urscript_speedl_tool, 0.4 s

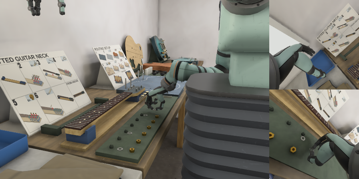R 84 316 919, 0 100 0, -87 0 50, 5, tips 15 25 91, 15 49 92, 6 37 54. L -227 -60 630, 0 100 0, 94 0 -34, 70, tips 12 2 105, 18 -80 105, 3 -81 105. Base. Camera 329, 0 24 97, 100 0 0

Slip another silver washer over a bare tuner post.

speedl(in_tool([0.001, 0.000, -0.025, 0.00, 0.00, 0.00]), a=5) # right
rq_move(255) # right
set_thumb([0.000, 0.000, 0.000]) # right
set_index([0.000, 0.000, 0.000]) # right
set_middle([0.000, 0.000, 0.000]) # right
speedl(in_tool([0.000, 0.000, 0.000, 0.00, 0.00, 0.00]), a=5) # left
rq_move(34) # left
set_thumb([0.000, 0.000, 0.000]) # left
set_index([0.000, 0.000, 0.000]) # left
set_middle([0.000, 0.000, 0.000]) # left
set_base([0.000, 0.000, 0.000])
